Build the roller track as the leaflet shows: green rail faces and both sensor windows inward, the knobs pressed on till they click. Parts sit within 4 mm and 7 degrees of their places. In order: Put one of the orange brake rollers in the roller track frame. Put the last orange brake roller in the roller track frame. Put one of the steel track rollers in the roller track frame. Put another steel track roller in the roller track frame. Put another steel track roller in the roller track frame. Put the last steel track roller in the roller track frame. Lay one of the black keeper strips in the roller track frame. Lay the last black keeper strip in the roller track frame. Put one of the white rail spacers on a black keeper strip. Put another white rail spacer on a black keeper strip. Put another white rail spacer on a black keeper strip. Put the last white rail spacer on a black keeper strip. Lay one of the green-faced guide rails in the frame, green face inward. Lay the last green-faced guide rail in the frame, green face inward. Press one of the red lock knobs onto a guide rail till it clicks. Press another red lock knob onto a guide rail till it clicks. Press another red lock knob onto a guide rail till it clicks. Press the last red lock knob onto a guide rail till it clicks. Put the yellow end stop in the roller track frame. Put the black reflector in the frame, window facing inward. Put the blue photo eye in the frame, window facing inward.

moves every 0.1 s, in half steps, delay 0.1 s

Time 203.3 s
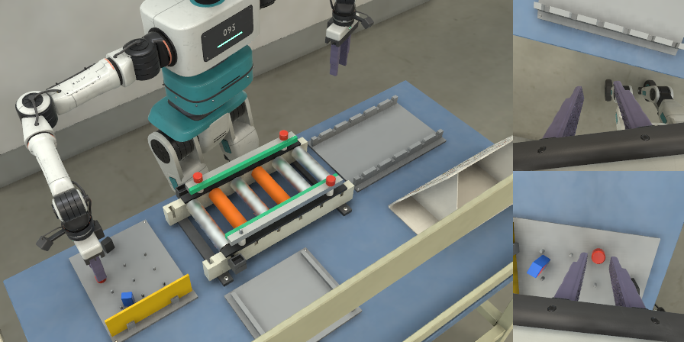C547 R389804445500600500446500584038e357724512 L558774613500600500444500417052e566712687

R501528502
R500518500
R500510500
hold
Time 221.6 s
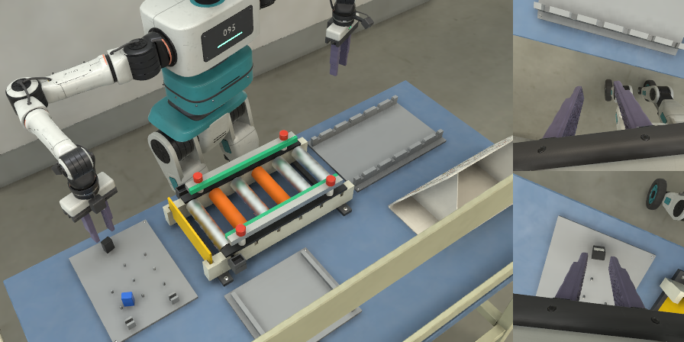C547 R390793469500600500568500573037e345726529 L558774613500600500444500417052e566713687

R500546500
R500540500
R500532500
R500520500500498500500
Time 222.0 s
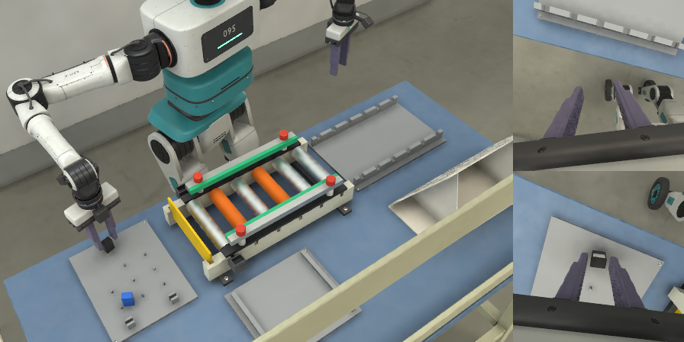C547 R390804469500600500568500573037e346727529 L558774613500600500444500417052e566713687

R502510499
hold
R500500500
R500498500500500500479
hold
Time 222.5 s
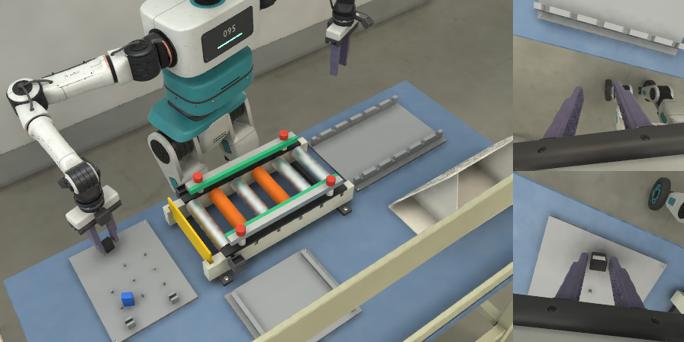C547 R390805469500600500568500574037e346727528 L558774613500600500444500417052e566713687

hold
hold
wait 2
R500498500
R500480500
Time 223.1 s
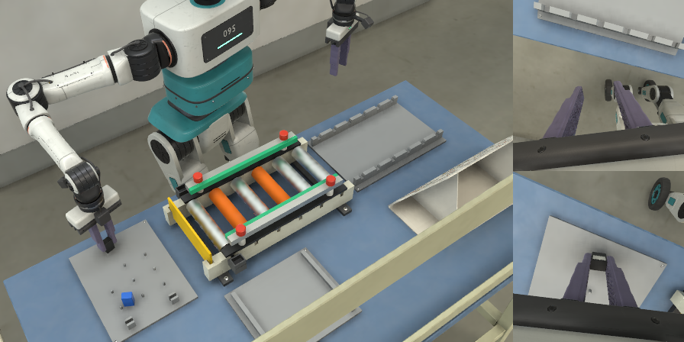C547 R390805469500600500568500574025e346727528 L558774613500600500444500417052e566713687

R500458500
R500442500e499508504
R498434501
R498444501
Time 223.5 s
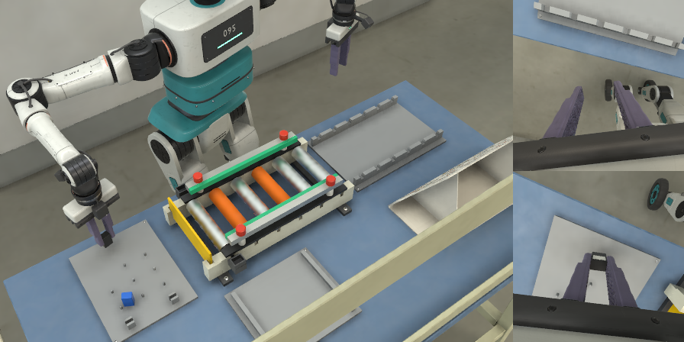C547 R390795469501600500568500574025e345727529 L559773613500600500444500417052e566712687

R501462502
R502480499
R500494500
hold
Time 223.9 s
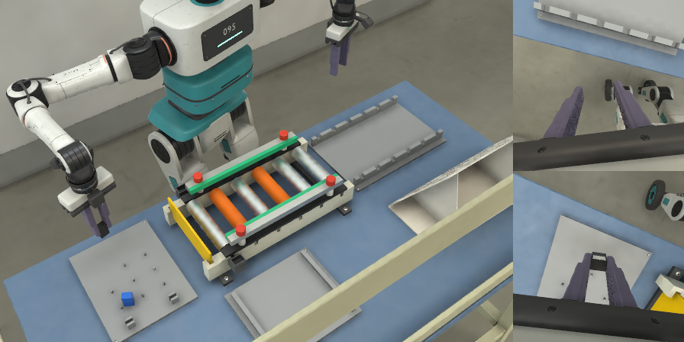C547 R390788469500600500568500574025e346727529 L558774613500600500444500417052e566712687

hold
R533492490500504500500
R568486482499506498500
R589482476498506499500
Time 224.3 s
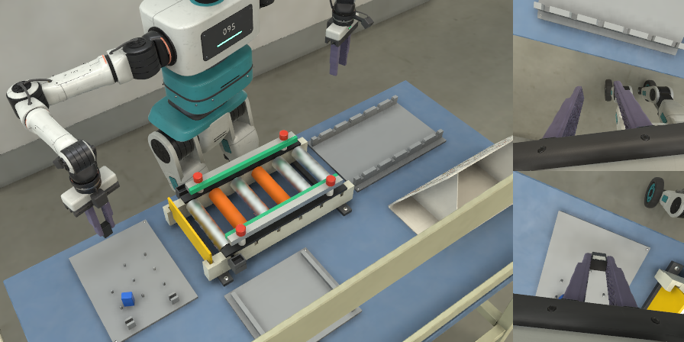C547 R397786467501600500569499572025e348726524 L558774613500600500444500417052e566712687

R597478474497506497500
R601476475498506494500
R601478475498508494500
R601478475499508496500
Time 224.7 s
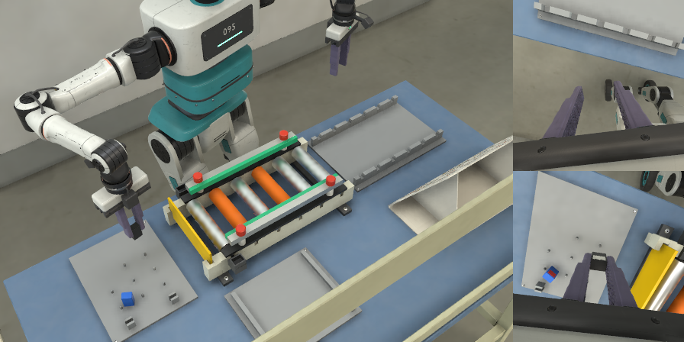C547 R419781461503600499573498568025e359723509 L558774613500600500444500417052e566712687

R601478475499506496500
R601478475498506494500
R602478472496508495500
R600478473497508497500
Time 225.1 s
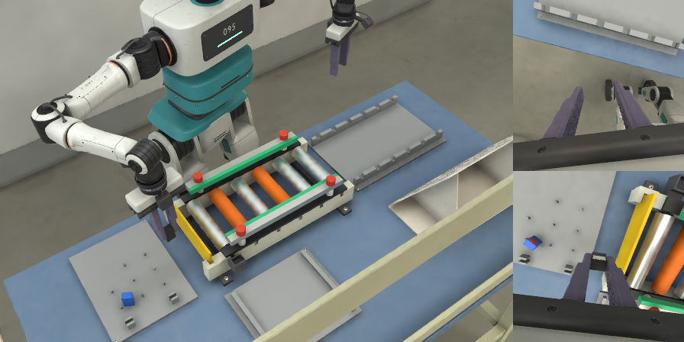C547 R442776456506600498577497564025e375721497 L558774613500600500444500417052e566712687

R601478475499508496500
R601478475498506494500e584482465
R599478475496506495500e580476474
R593480475496508495500e581482478
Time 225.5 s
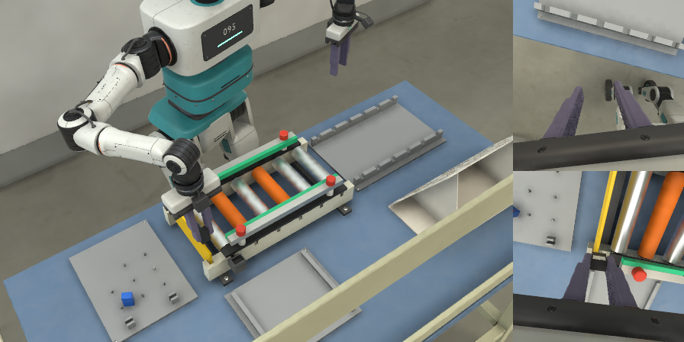C547 R464772450508600497580495560025e394717489 L558774613500600500444500417052e566713687

R581490478499506496500
R558526485499506496500
R535560490497506497500
R515572496
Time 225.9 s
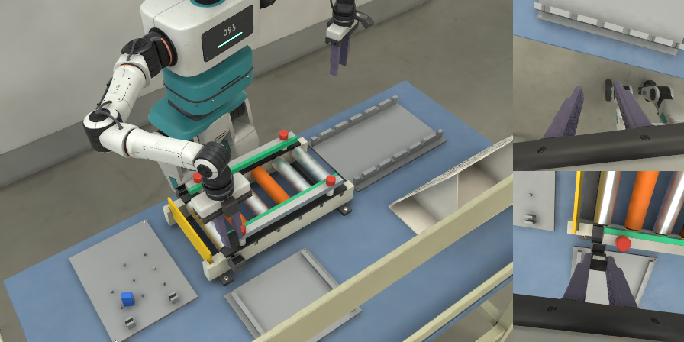C547 R478777447510599496583494556025e406718487 L558774613500600500444500417052e566713687

R504564499
R500538500499500498500
hold
hold
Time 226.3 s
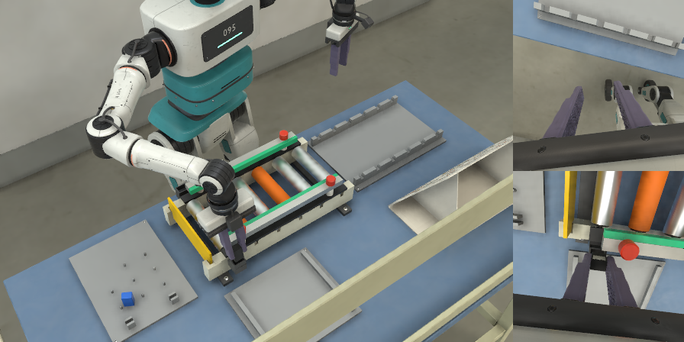C547 R478786447511599496583493555025e406721486 L558774613500600500444500417052e566713687

hold
R500506500
R500510500
R498510501
R498508501
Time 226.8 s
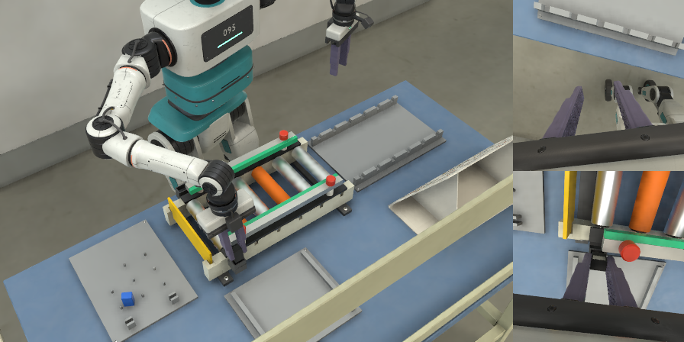C547 R478787447511599495583493555025e405722486 L558774613500600500444500417052e566713687

R496506501
R494504502
R498506501504500505500
R502508499506500513500
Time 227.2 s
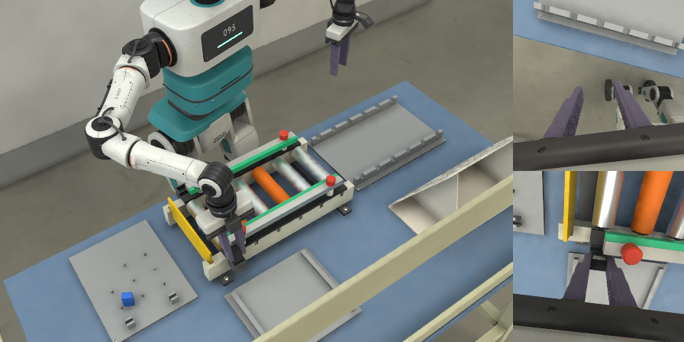C547 R478788447511599496583493555025e406722486 L558774613500600500444500417052e566713687

R504514499507500517500
R504514499504500515500
R502512499502500508500
R500510500
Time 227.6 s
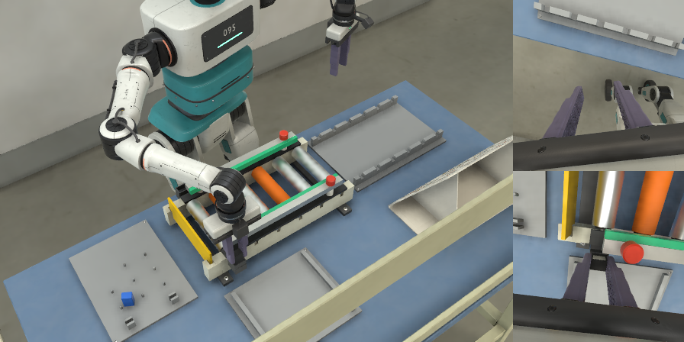C547 R479791447500600500583500555025e414723486 L558774613500600500444500417052e566713687

R500506500
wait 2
R500502500500500500514
R500502500500500500512
hold
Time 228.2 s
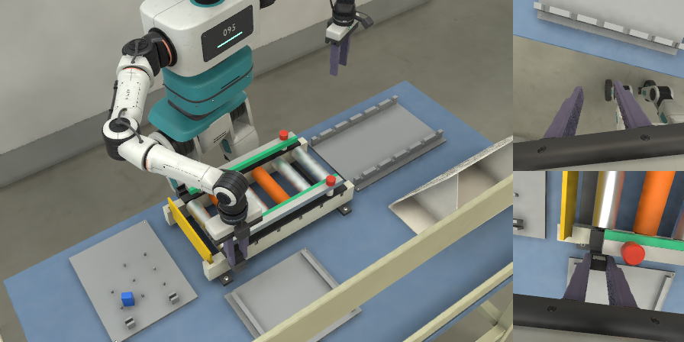C547 R478792447500600500583500555025e414723486 L558774613500600500444500417052e566713687

hold
hold
hold
R500482500
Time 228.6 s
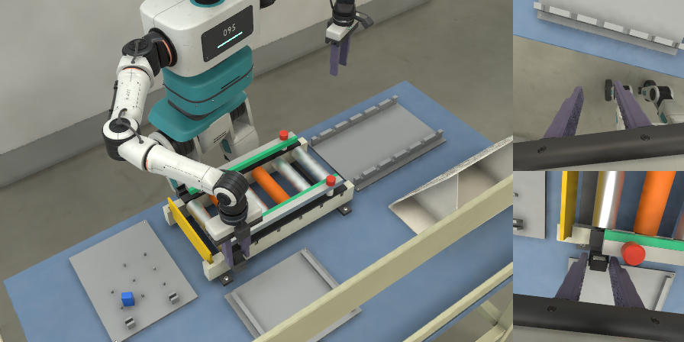C547 R478792447500600500583500555037e414723486 L558774613500600500444500417052e566713687

R500452500
R500426500
R500416500
R487428498500504500500
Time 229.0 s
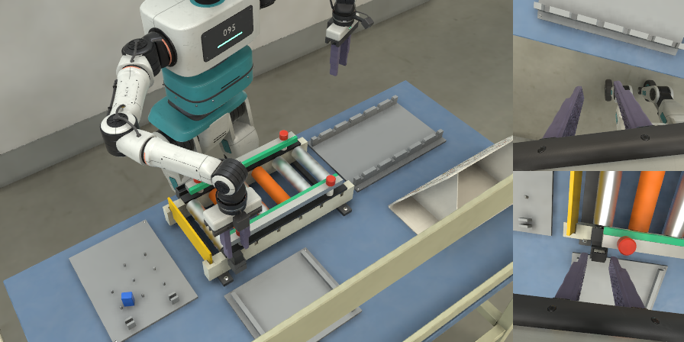C547 R478778446500600500583500555037e415718486 L558774613500600500444500417052e566713687

R462458490501510502500
R434490482501514502500
R414514475500518500500
R400526473500522500500
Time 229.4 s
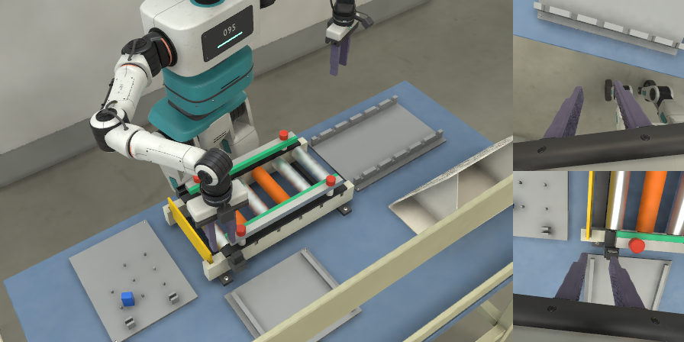C547 R465774443500600500589500546037e405717487 L558774613500600500444500417052e566713687

R400532473500522500500
R402534472500520500500e437510514
R402536472500520500500e440508517
R402534472500522500500
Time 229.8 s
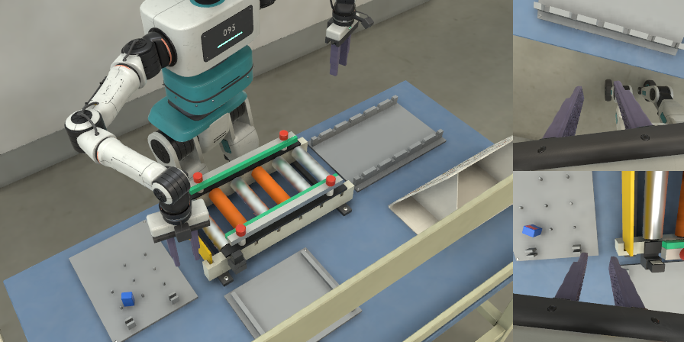C547 R443781437500600500595500531037e390720490 L558774613500600500444500417052e566713687

R401536475501522502500
R402534472500520500500
R402534472500520500500
R410532476500518500500
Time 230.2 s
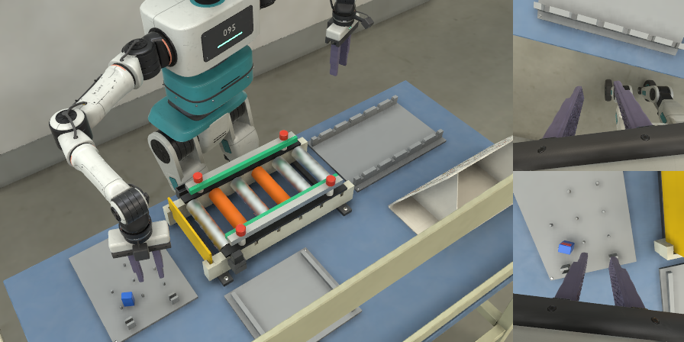C547 R421789431500600500599500515037e381723494 L558774613500600500444500417052e566713687

R424528481500512500500
R448518486498508501500
R477506492
hold
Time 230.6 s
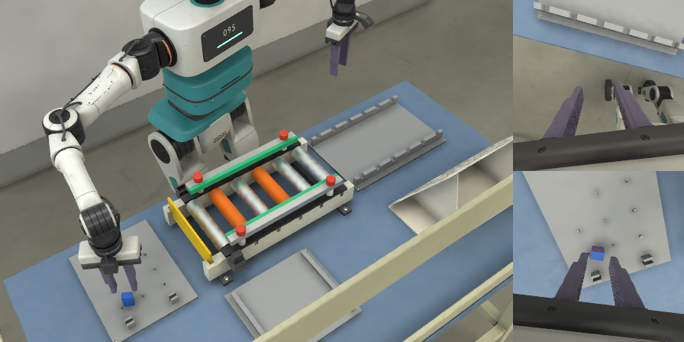C547 R409793427501600500600499509037e377724496 L558774613500600500444500417052e566713687

hold
R502500501
hold
hold
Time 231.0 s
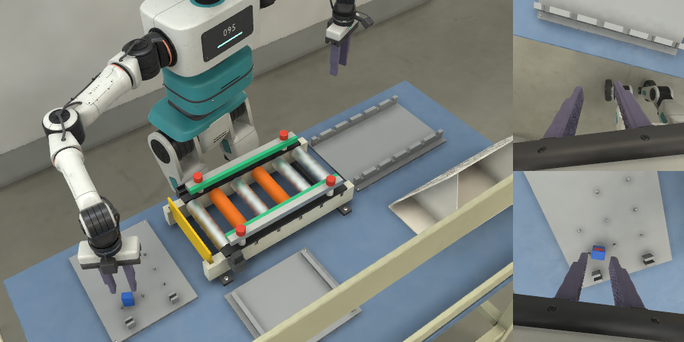C547 R410793428500600500600500509037e377724496 L558774613500600500444500417052e566713687

R500522500
R499544498
R499548498
R502542499
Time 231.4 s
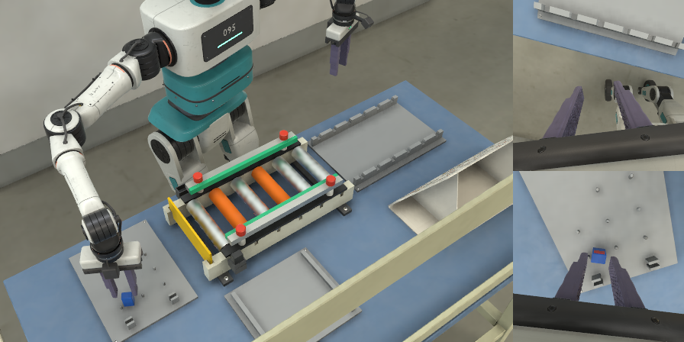C547 R410800427500600500600500509037e378725495 L558774613500600500444500417052e566713687

R501532502
R500520500
R500510500500500500500
hold
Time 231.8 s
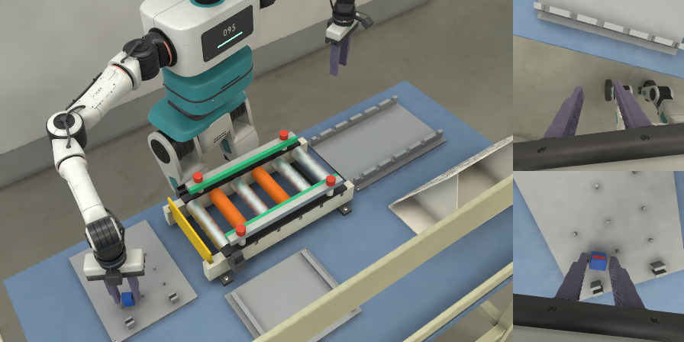C547 R410805427500600500600500509037e379726495 L558774613500600500444500417052e566713687

hold
R500498500500500500479
hold
hold
hold
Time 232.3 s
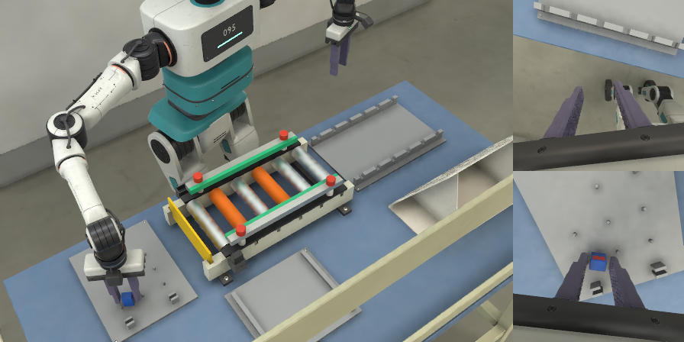C547 R410805427500600500600500509026e379726495 L558774613500600500444500417052e566713687

hold
hold
R500498500
R500480500
R500458500
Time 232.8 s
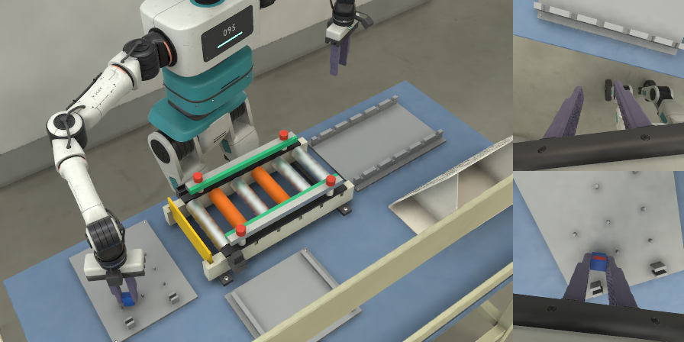C547 R410803427500600500600500509025e378726495 L558774613500600500444500417052e566713687

R500442500
R500434500
R500442500
R500460500
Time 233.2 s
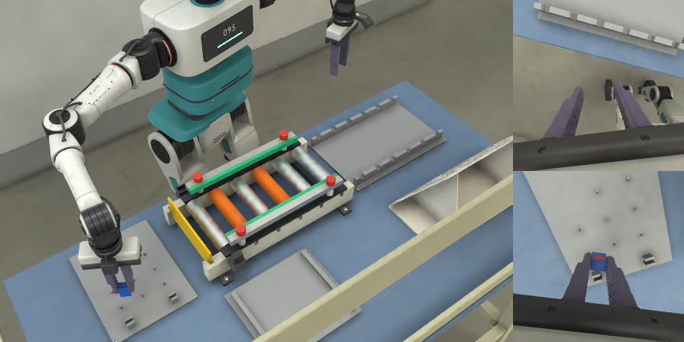C547 R410790427500600500600500509025e378723496 L558774613500600500444500417052e566713687

R500480500
hold
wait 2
R500500500
R501498504500494500500
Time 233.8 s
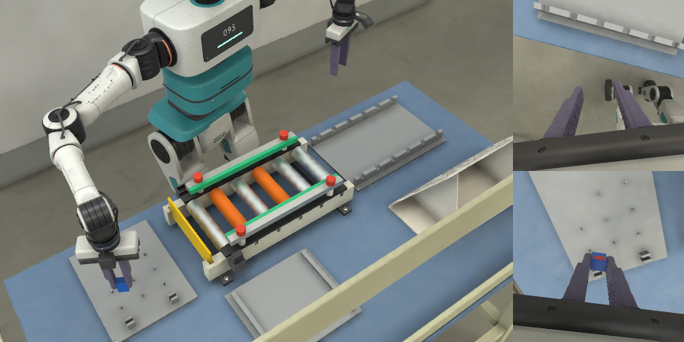C547 R410788427500600500600500509025e378723495 L558774613500600500444500417052e566713687

R509494522500472500500
R517490543502448499500
R520486553504436499500
R521486556504434499500
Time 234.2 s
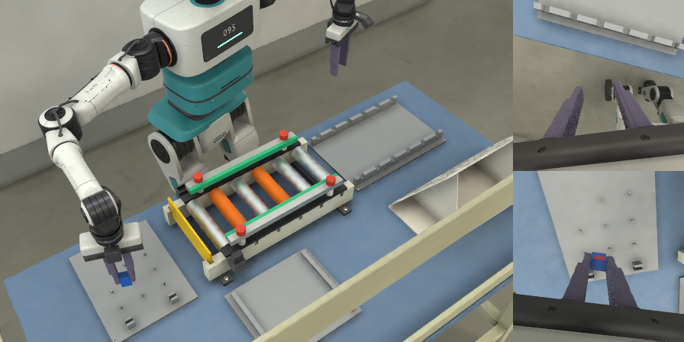C547 R412787432500600500595500530025e374723497 L558774613500600500444500417052e566713687

R521488556504434499500
R518488555504434499500
R520486555504434499500
R521486556503434497500
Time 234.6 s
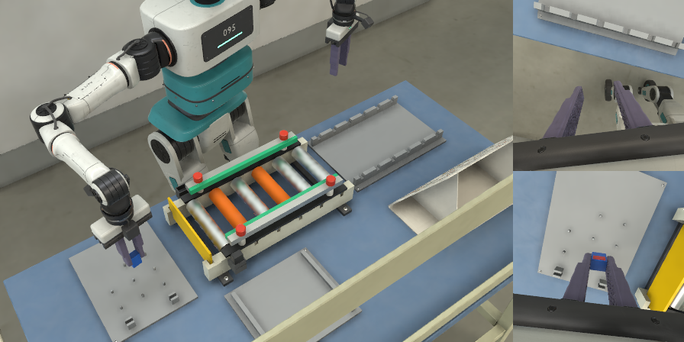C547 R417783446500600502564499577025e368723502 L558774613500600500444500417052e566713687

R521486556505436496500
R520488555506436498500
R520488555503434497500
R520486555503434497500
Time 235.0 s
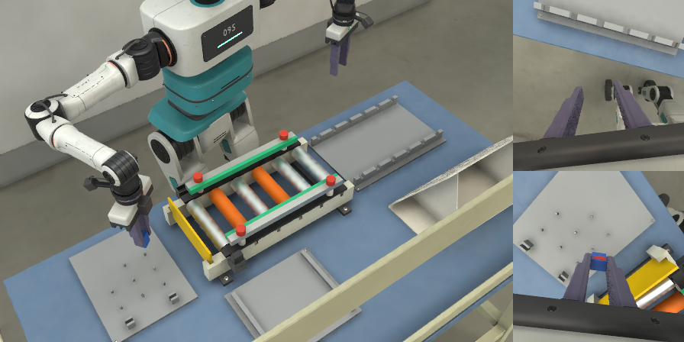C547 R421781457500600504525496597025e365723504 L558774613500600500444500417052e566713687

R521486556503434497500
R523488556503434497500
R520486555503434495500
R520486555505434494500
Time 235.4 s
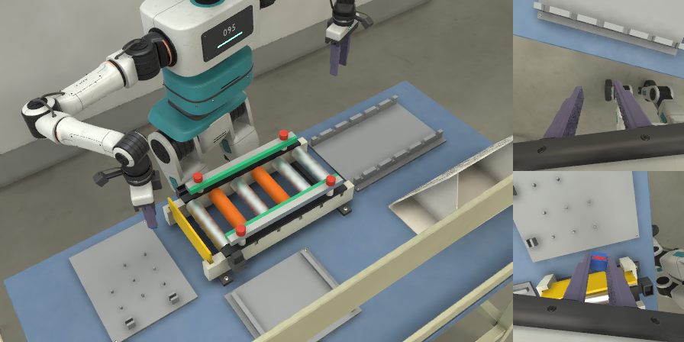C547 R426777471500600505467495594025e363723506 L558774613500600500444500417052e566713687

R520486555503434495500
R520488555503434497500
R520488555503436495500
R523486556505434494500
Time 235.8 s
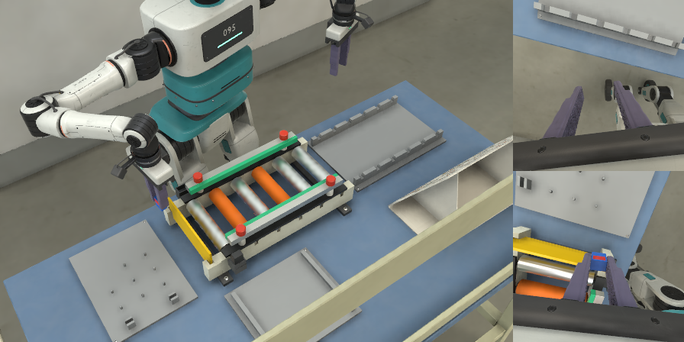C547 R430774483500600507425495566025e362723507 L558774613500600500444500417052e566713687

R520486555505434494500
R520486555503434495500
R521486556502434493500
R520490555502436493500
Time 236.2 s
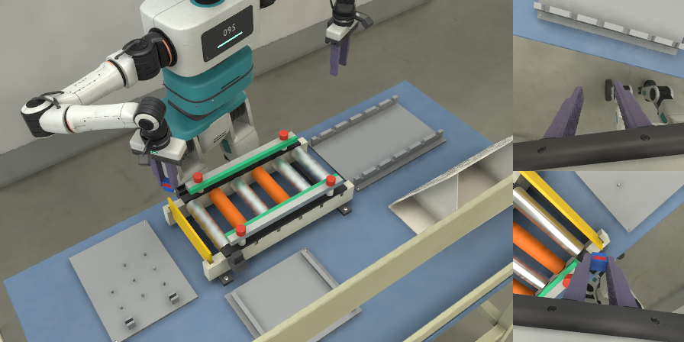C547 R434772494500600509404498527025e363722506 L558774613500600500444500417052e566713687

R518502549504436493500
R516518541505436494500
R512538528502436493500
R506552515502438493500
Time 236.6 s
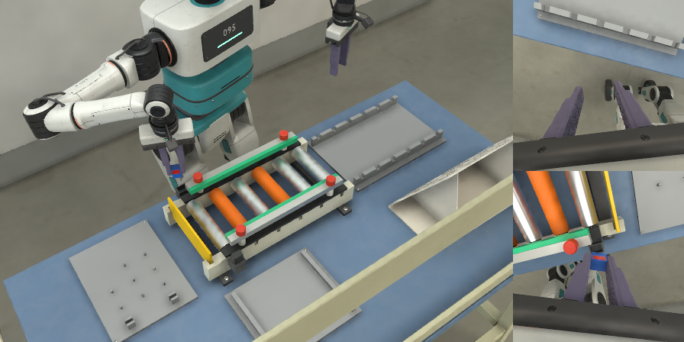C547 R439773505500599511404503471025e365722504 L558774613500600500444500417052e566713687

R502558508502456493500
R501554502501478496500
R498532501
R500510500
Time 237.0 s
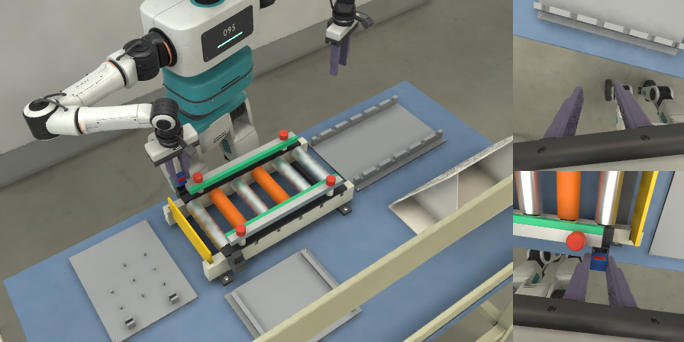C547 R439785507501599513416507446025e364723505 L558774613500600500444500417052e566713687

hold
hold
R500506500
R498510501
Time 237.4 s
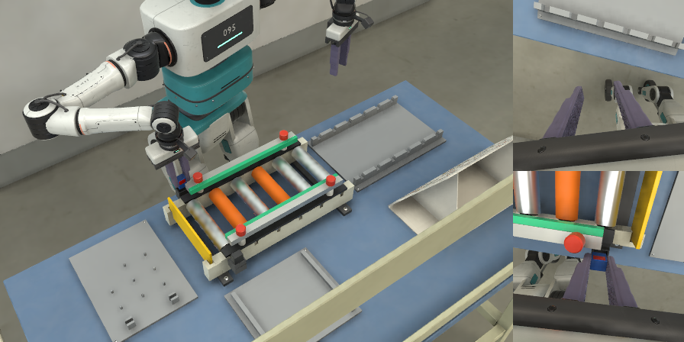C547 R439786507501599512416507446025e364723505 L558774613500600500444500417052e566713687

R498510501
R499506498
R501504496
R499504496498500501500
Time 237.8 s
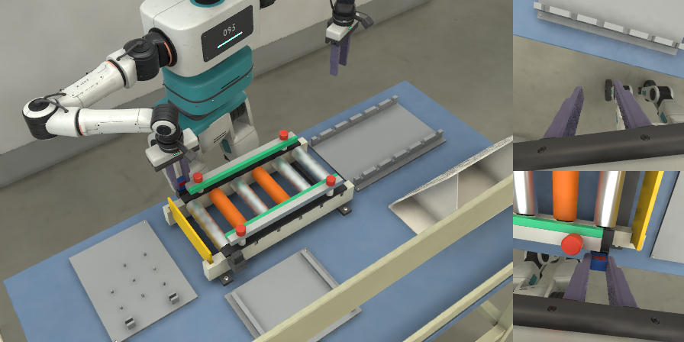C547 R439788506501599512416507446025e364723505 L558774613500600500444500417052e566713687

R499506498492500502500
R501508502488500501500
R501512502485500500500
R501514504485500500500
